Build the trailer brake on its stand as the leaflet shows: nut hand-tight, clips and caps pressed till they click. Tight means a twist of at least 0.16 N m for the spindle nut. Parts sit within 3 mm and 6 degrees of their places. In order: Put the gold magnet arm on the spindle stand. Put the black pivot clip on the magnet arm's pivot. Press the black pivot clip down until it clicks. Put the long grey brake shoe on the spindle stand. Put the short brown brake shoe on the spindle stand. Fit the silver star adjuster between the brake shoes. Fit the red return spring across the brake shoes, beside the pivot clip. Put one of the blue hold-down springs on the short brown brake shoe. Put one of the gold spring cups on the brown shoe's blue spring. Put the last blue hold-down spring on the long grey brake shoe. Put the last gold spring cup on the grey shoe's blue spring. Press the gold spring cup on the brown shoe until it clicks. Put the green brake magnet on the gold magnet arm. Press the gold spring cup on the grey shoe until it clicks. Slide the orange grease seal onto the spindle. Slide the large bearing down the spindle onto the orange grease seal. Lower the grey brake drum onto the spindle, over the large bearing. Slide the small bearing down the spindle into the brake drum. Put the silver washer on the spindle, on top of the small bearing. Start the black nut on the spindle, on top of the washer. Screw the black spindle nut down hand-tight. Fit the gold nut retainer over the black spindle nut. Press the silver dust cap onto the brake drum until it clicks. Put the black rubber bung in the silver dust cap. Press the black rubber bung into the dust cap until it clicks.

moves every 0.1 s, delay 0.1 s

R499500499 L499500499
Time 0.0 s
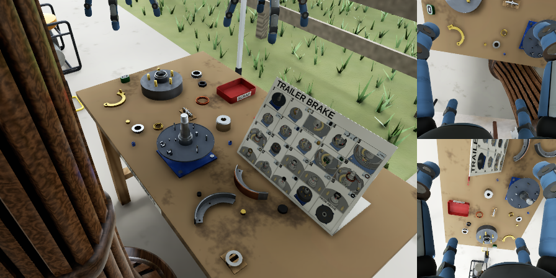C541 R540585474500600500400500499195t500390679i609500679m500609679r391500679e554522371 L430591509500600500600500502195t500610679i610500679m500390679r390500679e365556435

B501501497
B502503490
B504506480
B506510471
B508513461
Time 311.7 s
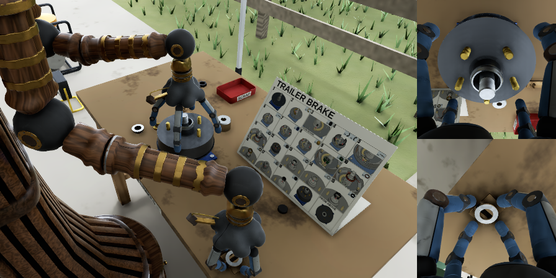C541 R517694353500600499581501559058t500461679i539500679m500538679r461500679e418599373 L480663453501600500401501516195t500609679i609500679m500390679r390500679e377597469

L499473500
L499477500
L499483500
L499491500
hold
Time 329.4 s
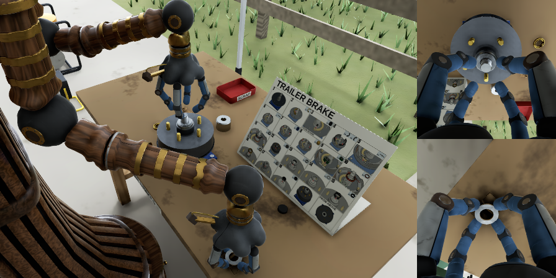C541 R517693353500600499581501559038t500470678i531500678m499528678r472500678e418599376 L480645454501600500401500516055t500537679i538500679m500463678r463500679e379597469

hold
Re502500507
hold
Re502499508
hold
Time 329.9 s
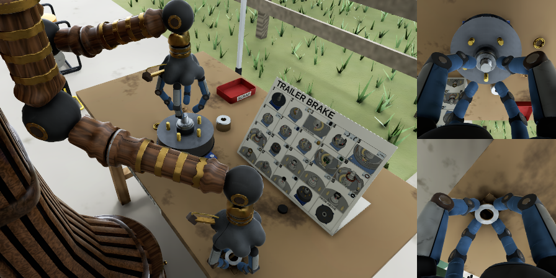C541 R517693353500600499581501559038t500470678i531500678m500528678r472500678e419598379 L480645454500600500401500516055t500537679i538500679m500463678r463500679e379597469

Re503499508
hold
Re503500509
hold
Re503499509
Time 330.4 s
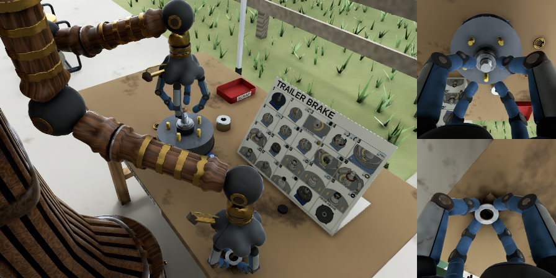C541 R517693353500600499581501559038t500470678i531500678m500528678r472500678e420598384 L480645454500600500401500516055t500537679i538500679m500463678r463500679e379597469

Li499500500r501500500
R499498500 L499501503t500499500i497500499m500501500r503500499
R499493500 L498501508t500495498i492500497m500506498r508500497
R498486500t500510495i487498494m502486493r509499496 L498500516t500499500i498500499m500501500r502500499
R498479502 L498500525t500496499i494500498m500506498r506500498
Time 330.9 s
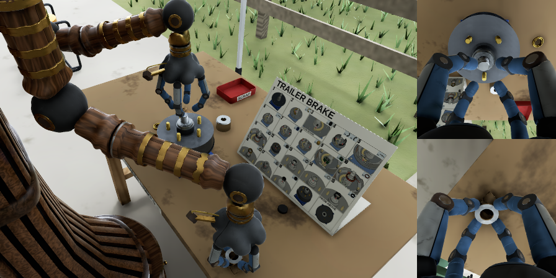C541 R517691353500600499581500559038t500470678i531500678m500528678r472500678e421598386 L480645456500600500401500516049t500535678i533500677m500466677r467500677e379597469

R497475507 L498500533t500502501i503500501m500497501r497500501
R494472513e491498512 L498500539t500501501i503500502m500498502r497500502
R491473521 L498500543i504500502m500497502
R489476527 L498500545r498500501
R486480531 L498500546
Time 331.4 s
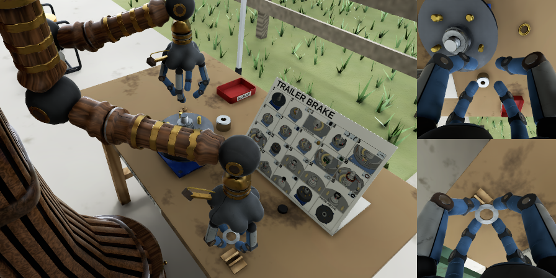C541 R514676360500600499581500559038t500470678i531499678m501527678r472500678e416597391 L480645477501600500401501516052t500536679i535500679m500464679r465500679e378597472

R486481533 L498500545
R485481534e483492518 L499502544
R485481535i487501494m500486493r508498496e485490523 L501504543501499500500
R486482534 L502507542501498500500
R486482534e484492516 L503510541500497500500
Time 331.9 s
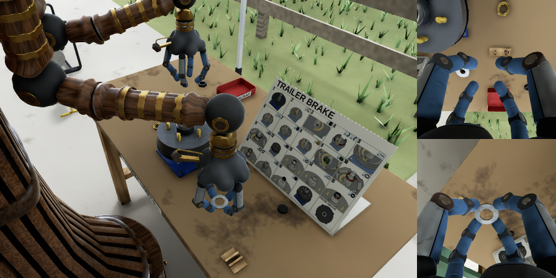C541 R507665379500600499581500558038t500470678i531500678m501527678r472500678e406592401 L481646501500600499401500516052t500536679i535500679m500464679r465500679e381596477

R486482534 L504512541500496499500
R485482534 L505514541501496499500
R485482534e484491511 L506514541501496500500
R485481534t501511495i487499495r508499497 L505514541501496500500
R485481534 L505515541501496499500
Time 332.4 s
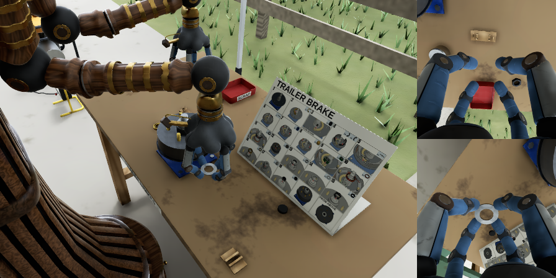C541 R500654398500600499581500559038t500470678i531500678m500527678r472499678e397588409 L484653524500600499400500508052t500536679i535500679m500464679r465500679e388594485

R485482534e487491510 L505516540501496499500
R485484534 L505515540501496499500
R485488536 L505515541501496500500
R486492536e488491509 L506515540501496500500
R485495537 L506515540501496499500
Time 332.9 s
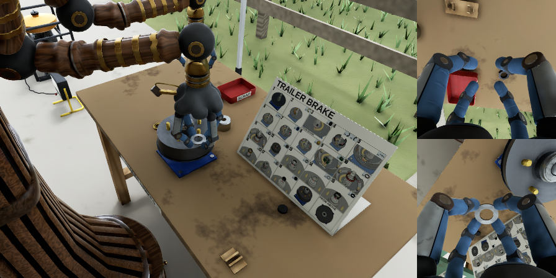C541 R492645418500600499581500559038t500470678i531500679m500527678r472499678e389583414 L488662547500600499400500501052t500536679i535500679m500464679r465500679e397588495

R485498538 L506515540501496499500
R484500539501500500500t501511495i487498494r508500497e490491509 L506516539501496499500
R485500538 L505519534501497499500
R486500538 L504524526501498499500
R487501534501500500500e494492509 L503526518502498500500
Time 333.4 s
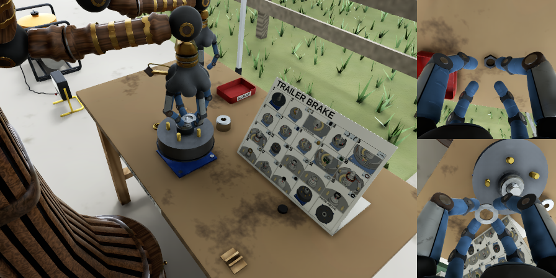C541 R485644440500600499581500558038t500470678i530499678m500527678r472500678e383578419 L492672568500600499400500495052t500536679i535500679m500464679r465500679e409578508

R489501528 L502526510
R491500521 L501522503
R494500513 L500517499501500499500
R496501506 L500509498
L499503498
